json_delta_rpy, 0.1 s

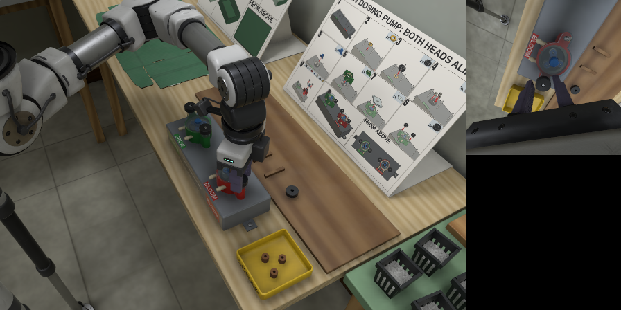R 593 -199 108, 0 0 -100, 77 63 0, 35. Base. Camera 350 -630 706, 32 60 -73, 89 -46 0

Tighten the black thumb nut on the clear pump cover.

{"arm": {"rotation": {"roll": 0.0, "pitch": 0.0, "yaw": 11.1}}}
